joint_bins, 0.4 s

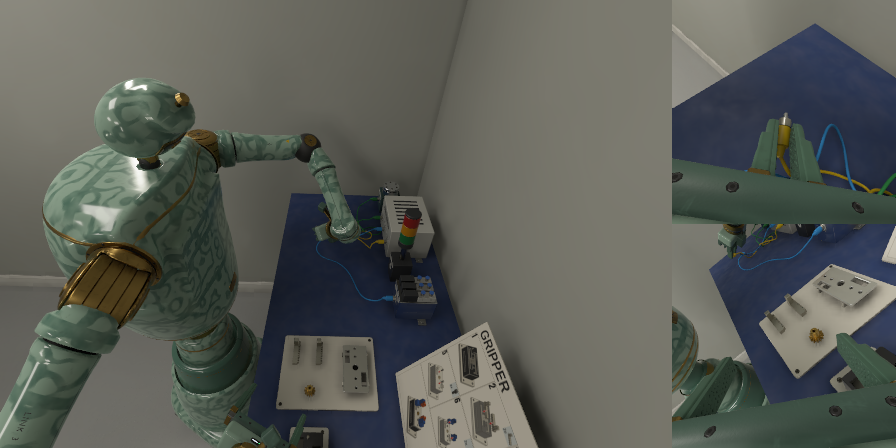R joints -35 61 26 115 -80 76 -86, 319 -323 126, 24 83 -50, 88 -40 -24, 110. L joints 91 26 -121 88 143 -137 58, 387 287 68, -41 66 -63, 85 53 1, 13. Torso joints 377. Base. Camera 418 -552 835, 2 75 -66, 100 0 3

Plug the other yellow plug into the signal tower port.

128 128 128 128 128 128 128 255 125 116 134 135 100 116 106 1 128 128 128 128
